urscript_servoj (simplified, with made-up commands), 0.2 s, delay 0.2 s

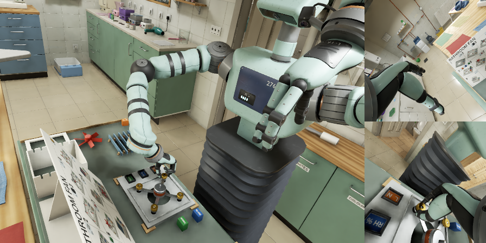R joints 74 40 -91 87 145 -89 -84, 363 -105 906, 0 -1 -100, -95 32 0, 10, tips 12 23 105, 13 54 106, 6 37 62. L joints 106 75 -62 90 123 -110 76, 511 268 1368, 0 0 -100, -100 0 0, 81, tips 13 10 103, 18 -89 104, 3 -90 105. Torso joints 337. Base. Camera 797 367 1512, -62 -60 -51, -75 65 14
right: servoj([1.2909, 0.6913, -1.5927, 1.5113, 2.5345, -1.5505, -1.4703])
right: rq_move(225)
right: set_thumb([0.012, 0.023, 0.105])
right: set_index([0.013, 0.054, 0.106])
right: set_middle([0.006, 0.037, 0.062])
left: servoj([1.8424, 1.3007, -1.0747, 1.5744, 2.1541, -1.9138, 1.3256])
left: rq_move(0)
left: set_thumb([0.013, 0.010, 0.103])
left: set_index([0.018, -0.089, 0.104])
left: set_middle([0.003, -0.090, 0.105])
set_torso([0.337])
set_base([0.000, 0.000, 0.0000])

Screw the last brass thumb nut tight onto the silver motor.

right: servoj([1.2405, 0.8781, -1.6017, 1.7061, 2.3470, -1.0240, -1.1403])
right: rq_move(255)
right: set_thumb([0.016, 0.056, 0.089])
right: set_index([0.019, 0.022, 0.088])
right: set_middle([0.006, 0.037, 0.058])
left: servoj([1.8408, 1.3006, -1.0745, 1.5739, 2.1529, -1.9125, 1.3243])
